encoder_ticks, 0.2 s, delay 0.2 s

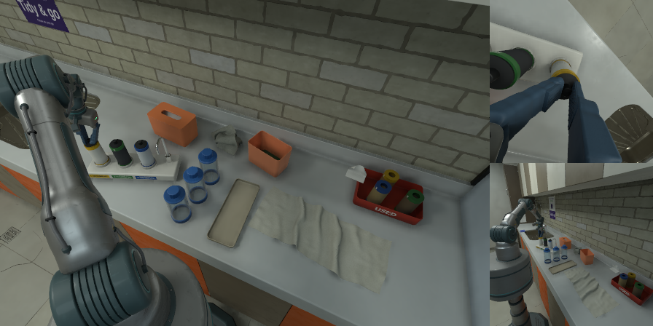R joints -60 57 68 12 50 23, 350 644 175, -10 16 -98, -49 85 19, 14. Torso joints 391. Base. Camera 49 -263 901, 56 33 -76, 53 -85 1
1361,2694,2826,2189,2615,2310,14,391,0,0,2048

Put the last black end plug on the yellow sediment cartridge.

1361,2699,2825,2189,2612,2309,5,391,0,0,2048
